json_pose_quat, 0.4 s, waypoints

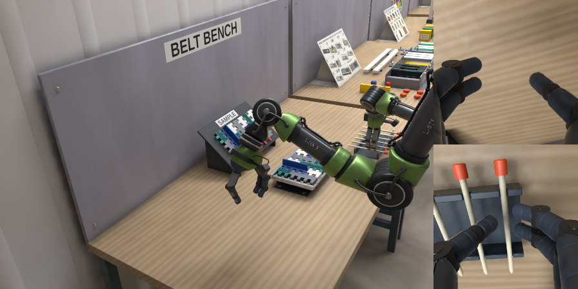R 382 -392 872, 0 0 -100, 0 100 0, 15, tips 0 -17 146, 12 16 147, -12 16 147. L 528 338 1022, 0 0 -100, 43 90 0, 50, tips 0 34 146, 12 -33 147, -12 -33 147. Base. Camera 36 1111 1641, 54 -71 -45, -82 -57 -8
{"right": {"position": [0.382, -0.392, 0.872], "rotation": [0.000, 0.002, 1.000, 0.000], "gripper": 0.015, "thumb": [0.000, -0.017, 0.146], "index": [0.012, 0.016, 0.147], "middle": [-0.012, 0.016, 0.147]}, "left": {"position": [0.528, 0.338, 1.022], "rotation": [0.002, 0.219, 0.976, -0.001], "gripper": 0.050, "thumb": [0.000, 0.034, 0.146], "index": [0.012, -0.033, 0.147], "middle": [-0.012, -0.033, 0.147]}, "base": [0.000, 0.000, 0.000]}

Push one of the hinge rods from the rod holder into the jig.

{"right": {"position": [0.383, -0.392, 0.855], "rotation": [0.001, 0.002, 1.000, 0.000], "gripper": 0.004, "thumb": [0.000, -0.010, 0.146], "index": [0.012, 0.011, 0.147], "middle": [-0.012, 0.011, 0.147]}}
